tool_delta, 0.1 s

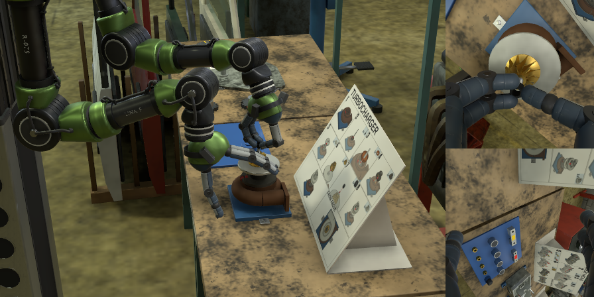R 28 807 1309, 64 76 -11, 76 -63 13, 126, tips 0 -75 146, 12 74 147, -12 74 147. L 71 866 1600, -11 99 10, 70 15 -70, 2, tips 0 10 128, 12 -9 131, -12 -9 131. Base. Camera 1028, -1 48 88, 100 2 0

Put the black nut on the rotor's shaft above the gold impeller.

R500500500i500500500m500500500 L500500507500500500498t500496498i500503498m500503499 B500500500
